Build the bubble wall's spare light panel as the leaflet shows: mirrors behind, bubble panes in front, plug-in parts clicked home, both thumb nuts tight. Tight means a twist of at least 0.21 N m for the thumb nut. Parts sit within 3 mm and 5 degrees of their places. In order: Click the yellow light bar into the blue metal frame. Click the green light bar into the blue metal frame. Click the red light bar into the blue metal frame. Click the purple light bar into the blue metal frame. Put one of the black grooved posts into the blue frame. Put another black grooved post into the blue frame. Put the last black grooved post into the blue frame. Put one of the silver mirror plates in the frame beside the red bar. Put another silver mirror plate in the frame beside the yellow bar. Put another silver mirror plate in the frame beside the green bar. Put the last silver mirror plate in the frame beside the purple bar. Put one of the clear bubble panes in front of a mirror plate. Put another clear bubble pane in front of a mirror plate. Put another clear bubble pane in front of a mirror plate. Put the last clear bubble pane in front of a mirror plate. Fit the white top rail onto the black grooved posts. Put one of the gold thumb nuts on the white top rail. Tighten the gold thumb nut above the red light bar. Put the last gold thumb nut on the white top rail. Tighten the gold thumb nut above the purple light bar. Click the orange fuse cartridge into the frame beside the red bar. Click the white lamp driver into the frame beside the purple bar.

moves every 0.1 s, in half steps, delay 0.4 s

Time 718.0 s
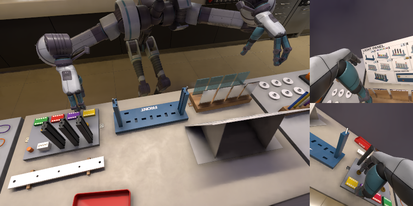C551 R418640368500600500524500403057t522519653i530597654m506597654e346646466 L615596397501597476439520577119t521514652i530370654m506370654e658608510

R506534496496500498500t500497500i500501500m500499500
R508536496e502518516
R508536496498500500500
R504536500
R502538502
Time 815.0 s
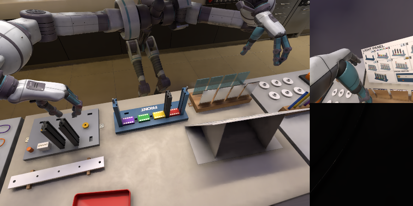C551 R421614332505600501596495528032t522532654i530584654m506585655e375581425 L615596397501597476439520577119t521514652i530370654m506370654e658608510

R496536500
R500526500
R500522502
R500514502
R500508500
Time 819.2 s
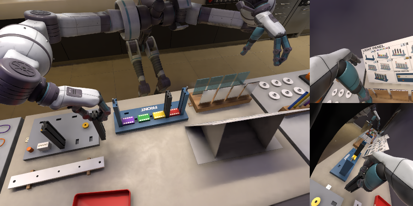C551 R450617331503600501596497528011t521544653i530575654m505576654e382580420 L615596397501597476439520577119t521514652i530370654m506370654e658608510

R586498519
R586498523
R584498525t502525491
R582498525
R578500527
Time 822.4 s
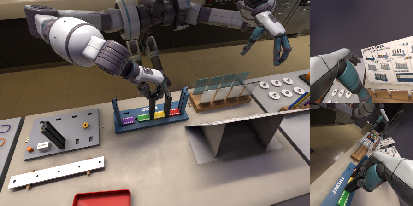C551 R499623363504600501596496528011t521544653i530575654m505576654e385575420 L615596397501597476439520577119t521514652i530370654m506370654e658608510

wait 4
R498500498
R498500496
hold
R500500500498502500500
hold
R500500500500500500500
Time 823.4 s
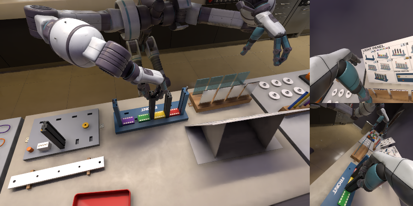C551 R499624363504600501596496528011t521544653i530575654m505576654e385575420 L615596397501597476439520577119t521514652i530370654m506370654e658608510

hold
Rm501489495
hold
hold
hold
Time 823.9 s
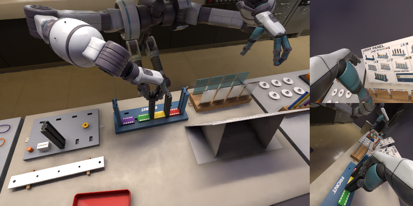C551 R499624363504600501596496527011t521544653i530575654m505576654e385575420 L615596397501597476439520577119t521514652i530370654m506370654e658608510

R502500500
R502502500
R500504500
R498504500
R498502500
R500504502
R500504502
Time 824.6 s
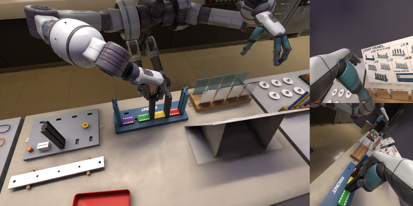C551 R499624363504600501596496527011t521544653i530575654m506576654e385575420 L615596397501597476439520577119t521514652i530370654m506370654e658608510

hold
R500500500
hold
R500500500
hold
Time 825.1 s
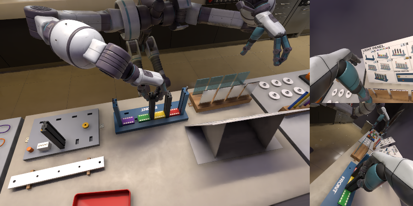C551 R499626363504600501596496527011t521544653i530575654m506576654e385576420 L615596397501597476439520577119t521514652i530370654m506370654e658608510

hold
R500502500
R500506500
R500508498
R500510498
R500510500
R500510500
R502516500
R502520498
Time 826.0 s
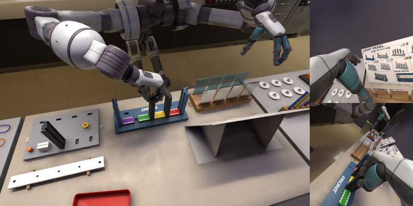C551 R499627363504600501596496527011t521544653i530575654m506576654e385576420 L615596397501597476439520577119t521514652i530370654m506370654e658608510

R502524498
R502526498t503527490m500491497
R500526496
hold
hold
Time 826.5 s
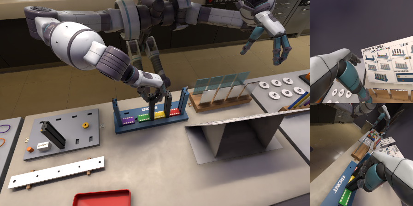C551 R498628363504600500596496527011t521543653i530574653m506575653e384577420 L615595398501597476439520577119t521514652i530370654m506370654e658608510

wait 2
R502518496t502521493i500490497m501494498
R502510496t502517495i500492498m501495499
R502504498t501514496i500494498m501496499
R502500498t501511497i499495499m500496499
R500496498t500510497i499496499m500497499
R500492498t500509498i500497499e498506498
R500492498t500508498i500497499m500497499e498506498
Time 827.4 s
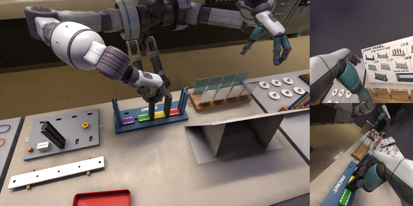C551 R498628363504600500596496527012t522542653i530574654m506575654e384576420 L615596397501597476439520577119t521514652i530370654m506370654e658608510

R500490498t500508498
Rt500507498i500497499m500497499
hold
Rt500506498
hold
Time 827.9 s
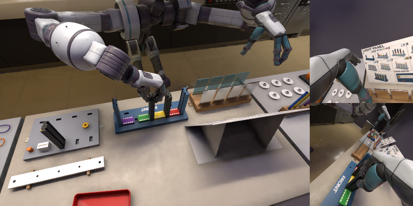C551 R498627363504600501596496528014t522542653i530576654m506576655e384577419 L615596397501597476439520577119t521514652i530370654m506370654e658608510

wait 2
Rt500503499i500498499m500498499
R500498500t500501500i500501500m500501500
Rt500499500
Ri500501500m500501500
Rt500499500i500501500m500501500
Rt500499500i500502500m500502500
Rt500495500i500505500m500505500
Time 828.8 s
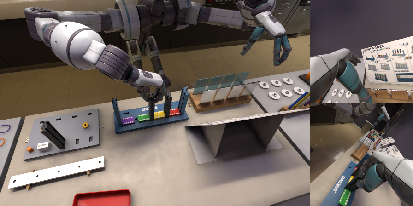C551 R498626363504600501596496527016t522541653i530577654m506577655e384577419 L615596397501597476439520577119t521514652i530370654m506370654e658608510

Rt500493500i500507500m500507500
Rt500494500i500505500
Ri500502500
hold
Rt500499500m500500499
R500494500
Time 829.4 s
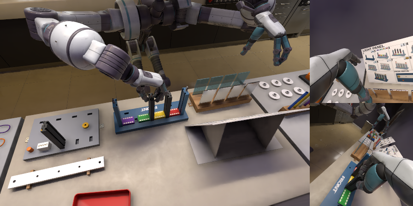C551 R498626363504600501596496527029t522534653i530583654m506583655e384577419 L615596397501597476439520577119t521514652i530370654m506370654e658608510

R500486498
R498472496
R492460496
R480450492
R464446484
R448452473
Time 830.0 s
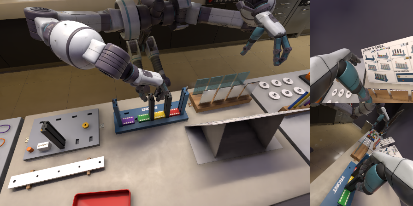C551 R498625363504600501596496527032t522532653i530584654m506585654e384576420 L615596397501597476439520577119t521514652i530370654m506370654e658608510

R434464465502498500500
R425476461
R421488461
R417494461
R411496459
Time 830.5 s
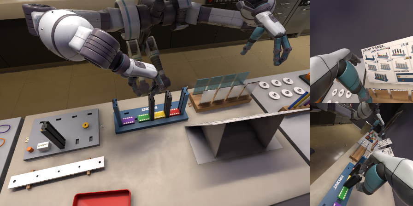C551 R491612359504600500596496527032t521532653i530584654m506585654e383574421 L615596397501597476439520577119t521514652i530370654m506370654e658608510

R409498457
R413498459
R412500463
R410506465
R408510469
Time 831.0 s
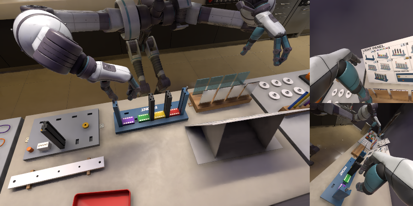C551 R469608348505600501596495528032t521532653i530584654m506585654e379576424 L615596397501597476439520577119t521514652i530370654m506370654e658608510

R408512475
R408510475
R408508473
R410508471
R412510473
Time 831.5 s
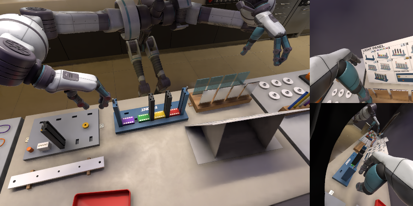C551 R442609337505600502596495528032t521532653i530584654m506585654e376579425 L615596397501597476439520577119t521514652i530370654m506370654e658608510

R414516477
R418520479
R430526483
R446534487
R462540491
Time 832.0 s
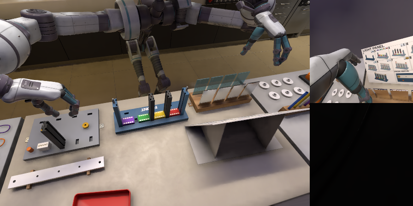C551 R419611331505600502596495528032t521532653i530584654m506585654e376581424 L615596397501597476439520577119t521514652i530370654m506370654e658608510

R476542494
R486540496
R494536498
R500530500
R502522500
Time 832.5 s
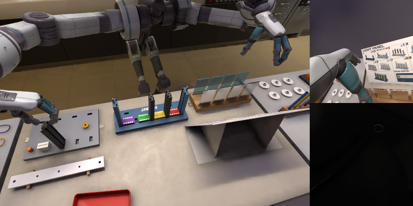C551 R402619327505600502596495528032t521532653i530584654m506585654e378584422 L615596397501597476439520577119t521514652i530370654m506370654e658608510

R502514500
R500508500
R500504500
R500502500
Rt500503500i499498500m500497500
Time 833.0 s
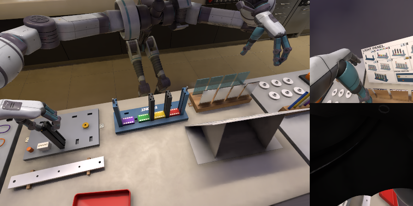C551 R400628326504600502596496528032t521532653i530584654m506585654e376587422 L615596397501597476439520577119t521514652i530370654m506370654e658608510

Rt500505500i499496500m500496500
Ri500496500m500496500
Rt500504500i500496500m500496500
Rt500504500i500496500m500496500
Rt500504500i500496500m500496500
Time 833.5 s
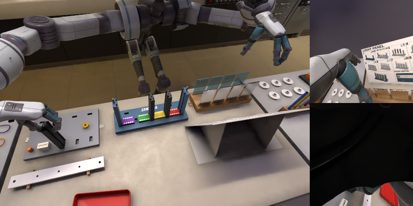C551 R401629326504600501596496528029t522533653i530583654m506583654e376587422 L615596397501597476439520577119t521514652i530370654m506370654e658608510

Rt500504500i500496500m500496500
Rt500504500i500496500m500496500
Rt500499500i500501500m500496500
Rt500506498i500497499m500499499
Rt501517495i500490497m500497498
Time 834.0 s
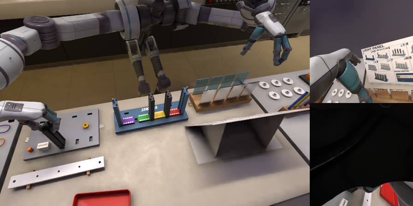C551 R401629326504600501596496528017t522540653i530577654m506577654e376587422 L615596397501597476439520577119t521514652i530370654m506370654e658608510

Rt502527491i500484495m500494497
Rt503527490i499483494m501492497
Rt503527490i499483494m501490496
hold
hold
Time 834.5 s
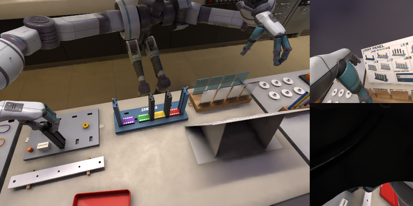C551 R401629326504600501596496528013t522542653i530575654m506575654e376587422 L615596397501597476439520577119t521514652i530370654m506370654e658608510

R500496500t502519493i500488495m500492497
R500492500t502518494i500488496m500493497
R500486500
R502480500i499489496
R502476500
R504474500t501520493i500487496m501492497
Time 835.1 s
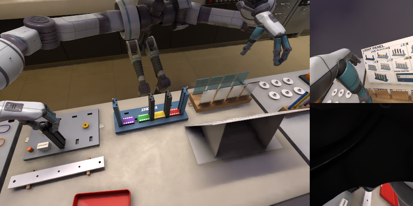C551 R401629326504600501596496528011t522543653i530574654m506575654e376587422 L615596397501597476439520577119t521514652i530370654m506370654e658608510

R514476500t502523492i500485495m501491497
R530478500t502525490i500484494m501490496
R552480501t502526490i499484494
R570482503
R578486503
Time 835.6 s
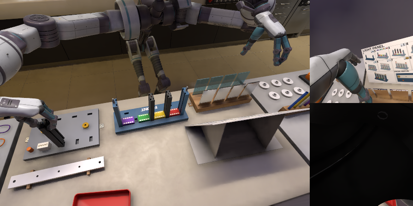C551 R401624326504600501596496528011t522543653i530574654m506575654e377585422 L615596397501597476439520577119t521514652i530370654m506370654e658608510

R580490503
R584490503
R588488503
R592488505
R592488505e516496490
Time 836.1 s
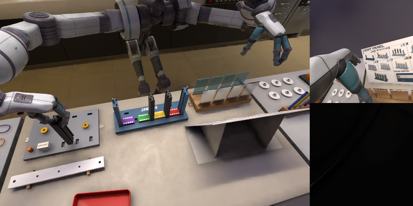C551 R418619327503600502596496528010t522543653i530574654m506575654e379582421 L615596397501597476439520577119t521514652i530370654m506370654e658608510

R588492509
R586496515
R586498517
R586498517
R586500517
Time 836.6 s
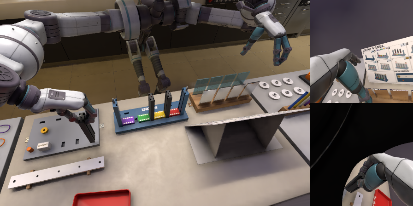C551 R440616328503600501596497528010t522543653i530574654m506575654e383580419 L615596397501597476439520577119t521514652i530370654m506370654e658608510

R586500519
R582500521
R578498523
R566500531
R547502539
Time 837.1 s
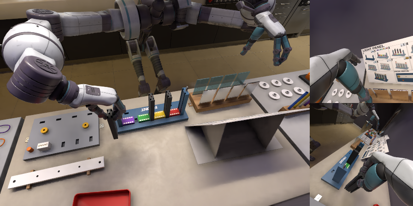C551 R466616333503600502596497528010t522543653i530573654m506575654e389577416 L615596397501597476439520577119t521514652i530370654m506370654e658608510

R523504544
R501504546
R489502546
R485502548
R487504548
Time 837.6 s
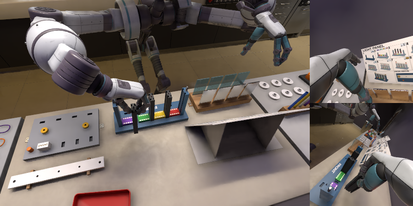C551 R483616340503600501596497528010t522543653i530573654m506575654e391575416 L616596397501597476439520577119t521514652i530370654m506370654e658608510

R489504544
R492508534
R496514520
R498516510
R498514504
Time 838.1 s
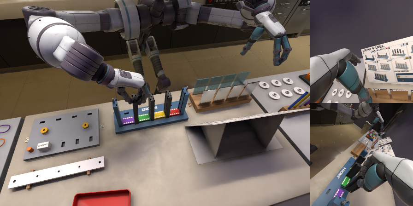C551 R481617353504600501596496528010t522543653i530573654m506575654e381577422 L615596397501597476439520577119t521514652i530370654m506370654e658608510

R500508502
R500504502
hold
R498500502m500489495
hold
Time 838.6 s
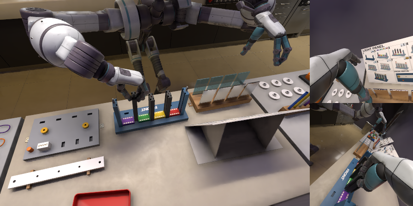C551 R480621358504600501596496528010t522543653i530573654m506575654e376579425 L615596397501597476439520577119t521514652i530370654m506370654e658608510

hold
hold
hold
hold
R500504498500496500500
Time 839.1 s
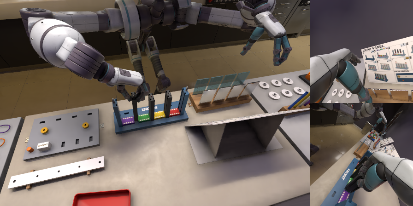C551 R480621359504600501596496528010t522543653i530573654m506575654e376579425 L615596397501597476439520577119t521514652i530370654m506370654e658608510

R498508498498492498500
R500510498
R500510498500498500500
R500506500
R500504500
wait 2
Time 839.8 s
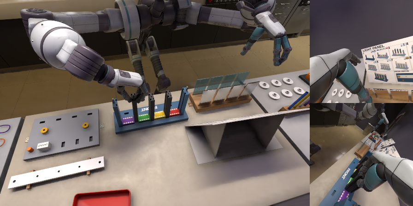C551 R480623358505600501595495532010t522543653i530573654m506575654e377580424 L615596397501597476439520577119t521514652i530370654m506370654e658608510

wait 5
R500500502
R498500504
hold
R500500500
R500502500
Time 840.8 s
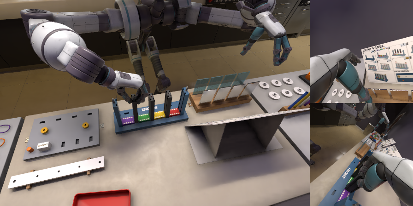C551 R480624358504600501595495532010t522543653i530573654m506575654e376580424 L615596397501597476439520577119t521514652i530370654m506370654e658608510

R500504500
R500504500
R500504500
R500504500
hold
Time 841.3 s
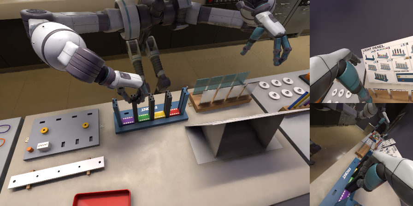C551 R479625359504600501595496532010t522543653i530573654m506575654e376581424 L615596397501597476439520577119t521514652i530370654m506370654e658608510

R500502500
R500502502
hold
Rt502525491
R500498500
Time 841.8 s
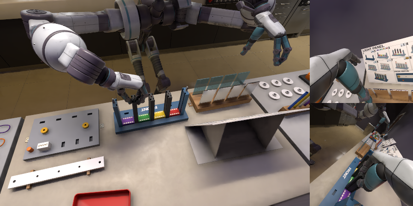C551 R480626358504600501595495532010t522543653i530573654m506575654e376581424 L615596397501597476439520577119t521514652i530370654m506370654e658608510

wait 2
R500502500
R502504502
R502506502
R500506500
R500508498
R502510498
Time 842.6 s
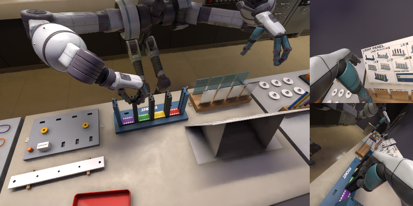C551 R480626359504600501595496532010t522543653i530573654m506575654e376581424 L615596397501597476439520577119t521514652i530370654m506370654e658608510

R502514498
R500518498
R500520498
R500524498
Rt502526490i500484494m500491497
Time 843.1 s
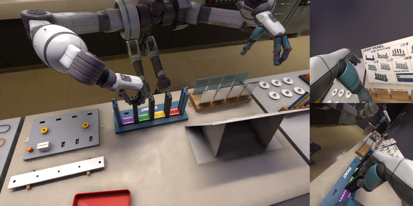C551 R480628359505600501595495532010t522543653i530573654m506575654e376581424 L615596397501597476439520577119t521514652i530370654m506370654e658608510

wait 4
R500518498t502520493i499488496m501493498
R500510498t501516495i499491497m501495498
R500506500t501513496i500493497m500496498
R500502500t500511497i500494498m500496499
R500498500t500509497i500495498m500497499
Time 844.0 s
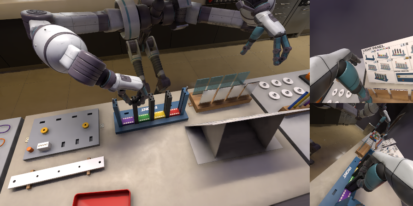C551 R480628359505600500595495532010t522543653i530573654m505575654e376582424 L615596398501597476439520577119t521514652i530370654m506370654e658608510

R500494500t500508498i500496499
R502492500t500507498
R502492502i500497499
Rt500507498m500498499
hold
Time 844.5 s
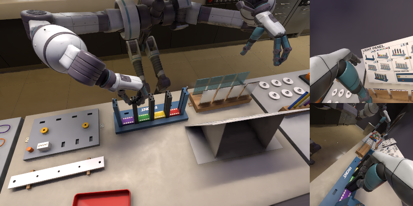C551 R479627359504600501595496532012t522542653i530574654m506575654e376581424 L615596397501597476439520577119t521514652i530370654m506370654e658608510

hold
Rt500507498
Ri500498499
hold
Ri500498500
hold
Rt500505499i500498500m500499500 Lt500499500i500501500m500502500
Rt500502500i500499500 L490504498500504500500t500495501i500505501m500505500
Rt500499500i500500499m500501500 L480510496502506500500t500492501i500508501m500508500
R500488500i500501500 L472518492504508498500t500490501i500509501m500510500
R498478500i500502500m500502500 L466522488506512498500t500490500i500510500m500511500
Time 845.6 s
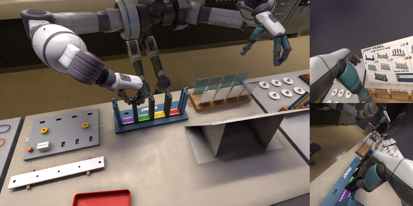C551 R479627359504600501595495532013t522541653i530574654m506575654e376581425 L615596397501597476439520577119t521513652i530371654m506370654e658608510

R498468498t500500499i500502500m500502500 L462526485508512498500t500490500i500510500m500511500
R498462494500502500500t500497500i500503499m500503500 L460526485506512498500t500490500i500510500m500511500
R494456484500508500500t500493500i500507499m500506500 L458522485506512498500t500490500i500510500m500510500
R486454474500516500500t500493500i500507500m500506500 L458518485506512500500t500489500i500510500m500510500
R477454460502524500500m500505500 L458518483506514500500t500489500i500510500m500511500e488500476
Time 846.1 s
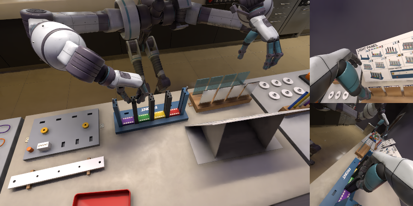C551 R479623359505600501595495532017t522539654i530577655m506576654e376580425 L609600395501598479445518582095t522500653i530385655m506384654e657609507

R469462450502530500500 L458520483506514498500t500490500i500510500m500511500
R461474443500534500500i500501501 L456520485506512498500t500491500i500511500m500511500
R453486443498536500500t500499500i500502501m500501500 L456520485506512498500t500491500i500511500m500511500
R447496447498536500500t500495500i500505500m500505500 L456520485506512498500t500491500i500511500m500511500
R443500451498536502500t500492500i500508500m500508500 L458520485506512498500t500491500i500506500m500510500
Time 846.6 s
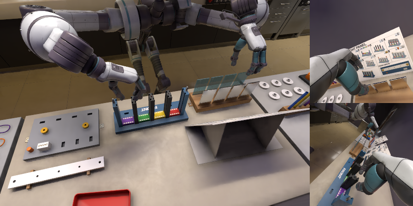C551 R476611351505600501598495518031t522532653i530584654m505584654e377576425 L597606391500599485456513589062t522484653i530401655m506401655e653610500

R441504453498536502500t500490500i500510500m500510500 L458522483506512500500t500490500i500507500m500505500
R441504453498536500500t500491500i500509500m500509500 L458522483506512500500t500499499i500504499m500501499e484502476
R441506451500536500500 L460522485504512498500t500491498i500511498m500504499
R441508451500536500500 L462522487504510498500t500499500i500501500m500502500
R443514453498536502500 L468524488504508500500t500498501
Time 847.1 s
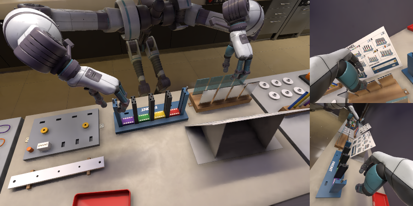C551 R462609337504600500599496484044t522526653i530591655m505591654e374576428 L585612387501600491467508594032t522470653i530416655m506418655e649612491

R443522453498536502500 L472524490t500498500i500501500m500501500
R445528455498536502500 L476526494500502500500t501488497i500508498m500504499
R445532457498536502500 L476528498t499500500i500499500m500499500
R445536457498536502500 L478526498t499503501
R443540453498536500500 L482524496
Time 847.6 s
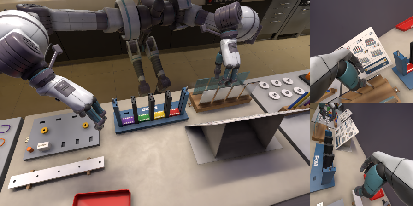C551 R445612322504600499586496449059t522519653i530598655m505598654e369578432 L575618383501600496476504597022t522464653i530422655m506421654e644614484

R443546453498536500500e492516502 L486522496
R443548455500536502500e494516500 L492520498
R443546457500536502500 L496518500
R445542457498536502500 L500518502
R445546461498536502500 L502518502
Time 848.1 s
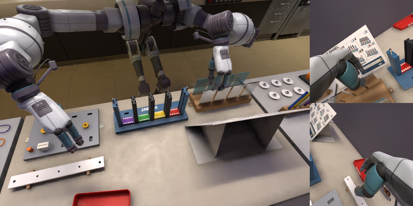C551 R429621310503600498564496423059t522519653i530598655m505598654e367581433 L569625382501600495476505597022t521463653i530421654m506420654e642618482

R446548465498534502500 L502516500
R456548475500526502500 L502518498
R468542484500520502500 L500516500
R480530490498514502500 L500512500
R488518496498508502500 L500508500
